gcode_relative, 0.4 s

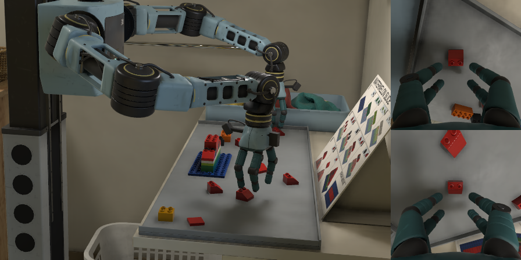R 511 -235 58, 0 0 -100, 42 91 0, 45, tips 19 -31 131, 19 31 131, -19 31 131, -19 -31 131. L 537 363 54, 0 0 -100, 40 -92 0, 47, tips 19 31 131, 19 -32 131, -19 -31 131, -19 31 131. Base. Camera 552 -1675 559, -12 96 -26, 99 13 3

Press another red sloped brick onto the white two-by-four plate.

T1 G91 G1 X0.0 Y0.0 Z0.0 A0.0 B0.0 C0.0 S45.8
T2 G91 G1 X1.7 Y1.0 Z-7.1 A0.0 B0.0 C0.0 S46.5
